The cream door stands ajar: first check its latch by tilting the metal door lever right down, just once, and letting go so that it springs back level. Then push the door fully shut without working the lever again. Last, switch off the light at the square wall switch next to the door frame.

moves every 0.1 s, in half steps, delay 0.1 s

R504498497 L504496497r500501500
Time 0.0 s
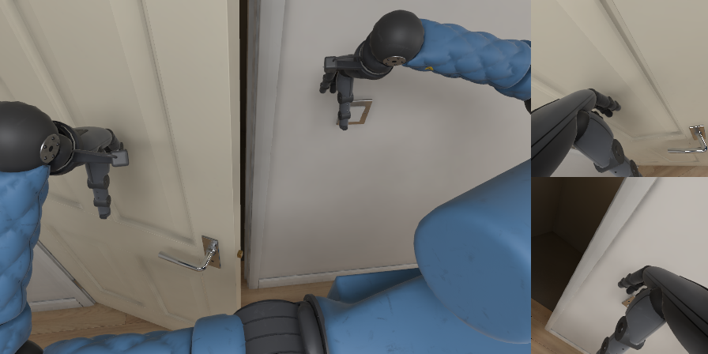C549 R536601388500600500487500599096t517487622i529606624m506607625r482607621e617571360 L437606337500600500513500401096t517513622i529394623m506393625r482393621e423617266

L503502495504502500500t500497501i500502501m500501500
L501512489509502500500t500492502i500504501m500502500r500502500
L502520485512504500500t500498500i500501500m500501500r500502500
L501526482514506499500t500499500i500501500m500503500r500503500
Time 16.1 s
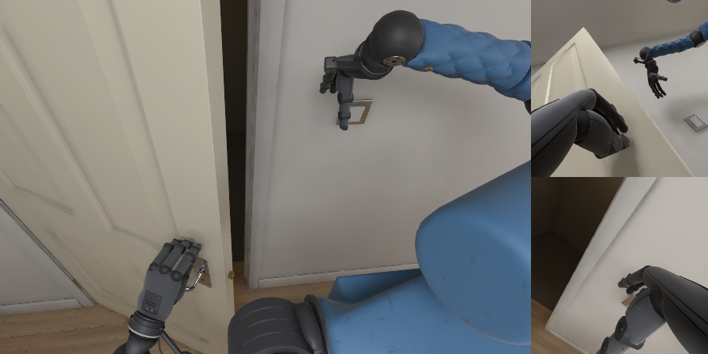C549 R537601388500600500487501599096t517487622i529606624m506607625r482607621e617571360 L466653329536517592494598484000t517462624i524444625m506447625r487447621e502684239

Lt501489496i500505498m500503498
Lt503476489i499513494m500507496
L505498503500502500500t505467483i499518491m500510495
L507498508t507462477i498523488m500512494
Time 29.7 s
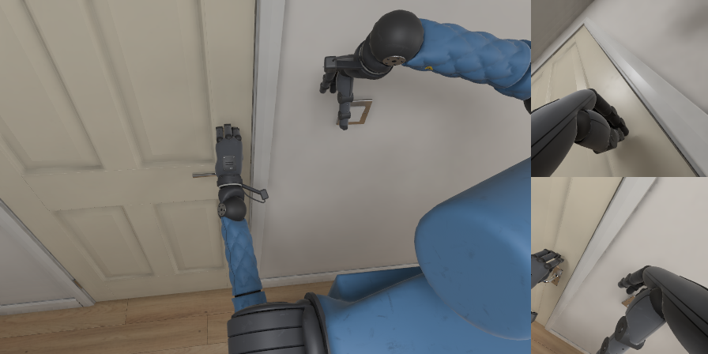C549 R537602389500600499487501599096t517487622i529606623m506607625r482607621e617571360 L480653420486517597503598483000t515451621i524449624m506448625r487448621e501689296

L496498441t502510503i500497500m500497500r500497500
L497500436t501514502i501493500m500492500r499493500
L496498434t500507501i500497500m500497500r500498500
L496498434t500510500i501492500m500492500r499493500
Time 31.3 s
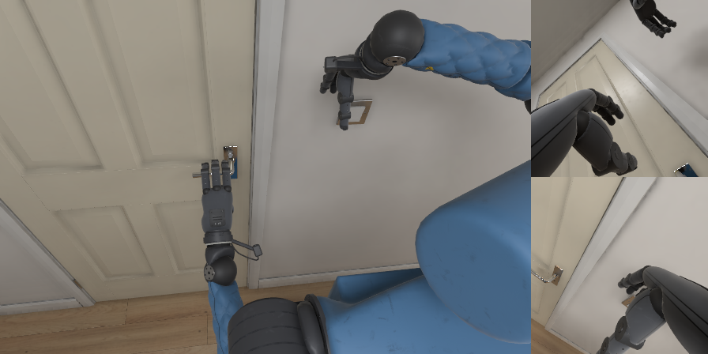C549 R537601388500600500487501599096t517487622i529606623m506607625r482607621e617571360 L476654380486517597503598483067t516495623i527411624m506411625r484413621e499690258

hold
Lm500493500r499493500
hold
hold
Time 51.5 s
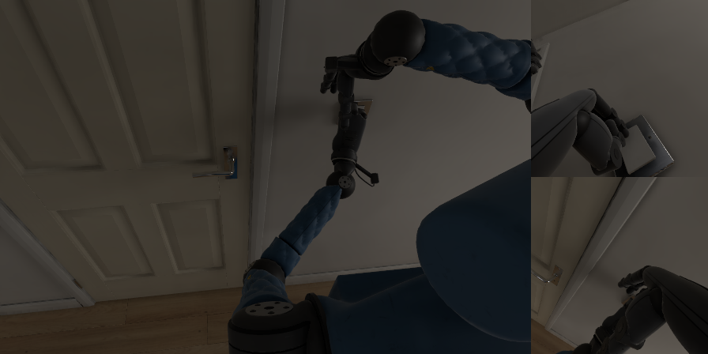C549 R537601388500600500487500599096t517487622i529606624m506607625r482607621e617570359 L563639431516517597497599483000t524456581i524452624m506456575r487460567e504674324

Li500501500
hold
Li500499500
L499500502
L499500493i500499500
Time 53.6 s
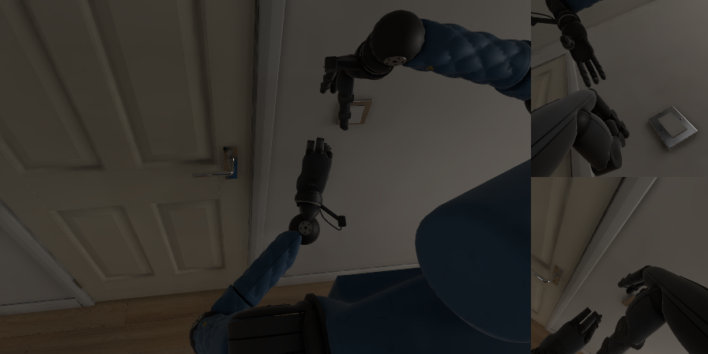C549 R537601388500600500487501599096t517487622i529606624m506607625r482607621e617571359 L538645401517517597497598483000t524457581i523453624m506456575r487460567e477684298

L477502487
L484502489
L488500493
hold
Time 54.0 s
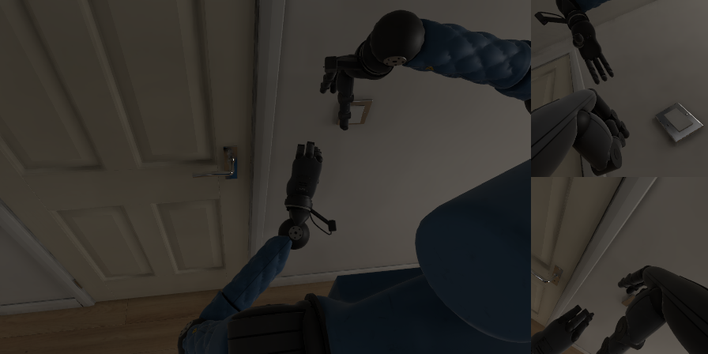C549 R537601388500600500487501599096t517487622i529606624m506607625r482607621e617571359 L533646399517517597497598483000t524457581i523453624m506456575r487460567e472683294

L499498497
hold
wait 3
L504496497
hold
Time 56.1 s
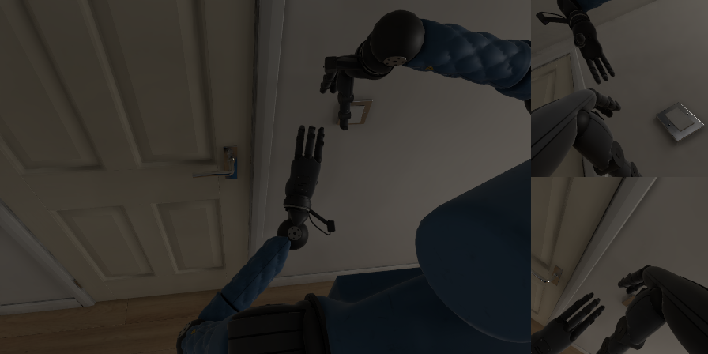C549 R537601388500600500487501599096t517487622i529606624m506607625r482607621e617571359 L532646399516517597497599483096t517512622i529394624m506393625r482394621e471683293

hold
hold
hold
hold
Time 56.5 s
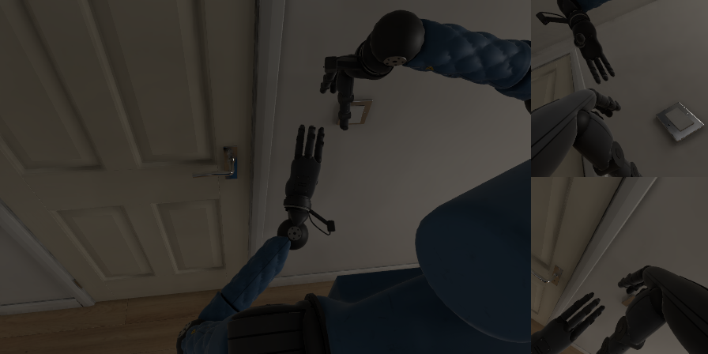C549 R537601388500600500487501599096t517487622i529606623m506607625r482607621e617571359 L532646399516517597497599483096t517513622i529394624m506393625r482393621e471683293

hold
hold
hold
hold
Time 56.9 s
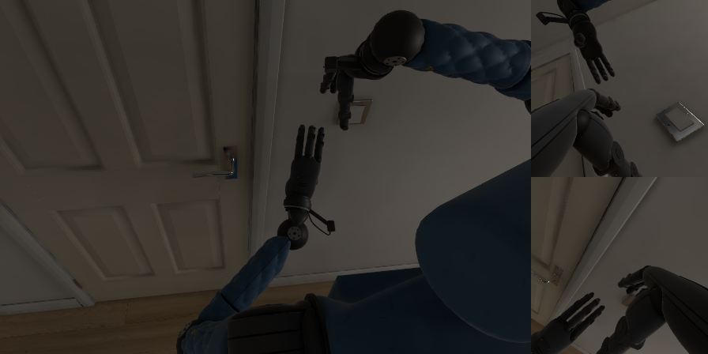C549 R537601388500600500487501599096t517487622i529606623m506607625r482607621e617571359 L532646399516517597497599483096t517513622i529394624m506393625r482393621e471683293

done
